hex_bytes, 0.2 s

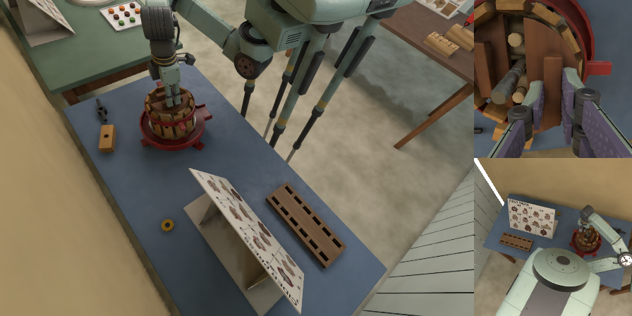R -143 592 551, 1 100 0, 49 0 -87, 15. Base. Camera 840, 10 86 50, 99 -12 0

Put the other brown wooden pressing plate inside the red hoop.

80A7F6855800800800FF0800800800
